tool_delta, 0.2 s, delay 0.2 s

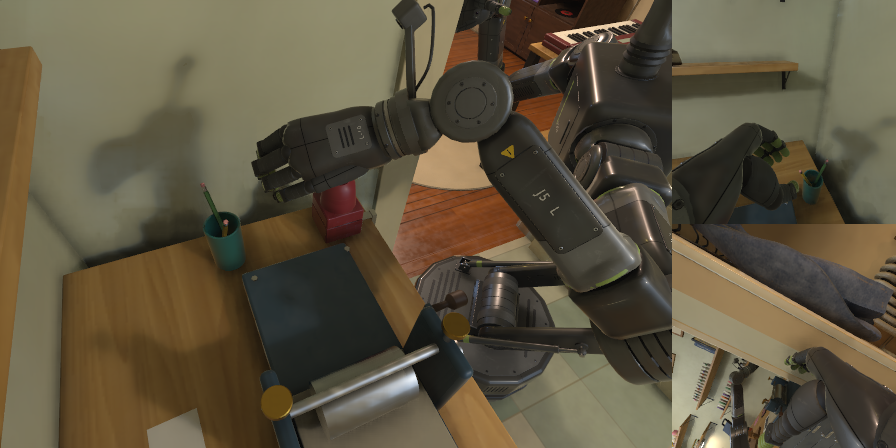R 318 299 857, 2 -17 -98, -100 8 -3, 96, tips 15 -12 123, 21 106 124, 4 106 125, -13 107 122, -28 104 102. L -43 308 365, -44 77 46, 85 19 49, 36, tips 15 -21 124, 21 -72 125, 4 -72 125, -12 -73 122, -27 -75 109. Camera 615, 4 76 65, 100 -6 0

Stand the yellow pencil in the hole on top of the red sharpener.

R500500500 L482466592501473510501t500500500i500500500m500501500r500500500l500500500
